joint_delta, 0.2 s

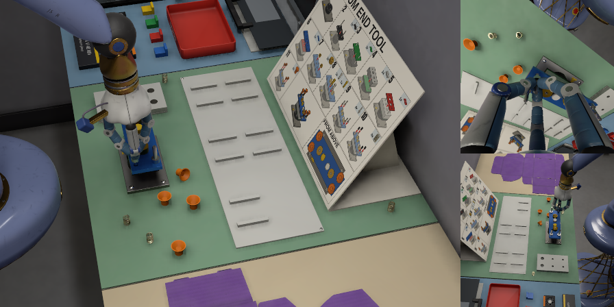R joints 36 3 34 133 -5 43 -86, 374 -20 118, 3 -3 -100, 4 100 -3, 4, tips 0 -11 146, 8 4 146, -9 5 146. Torso joints 539. Base. Camera 231 -1067 1092, 22 69 -69, 95 -30 0

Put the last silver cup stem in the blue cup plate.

R497506500505494489507496t500505497i495496497m506496497 B500500500
